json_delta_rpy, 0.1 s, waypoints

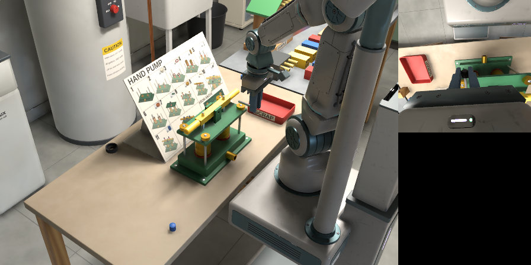R 282 -72 187, 0 -1 -100, -5 100 -1, 16. Base. Camera -292 920 965, 49 -62 -61, -78 -63 0

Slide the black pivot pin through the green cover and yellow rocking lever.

{"arm": {"position": {"x": 0.5, "y": 46.4, "z": -1.8}, "rotation": {"roll": 0.5, "pitch": -0.2, "yaw": 0.2}, "grip": 0.00}}
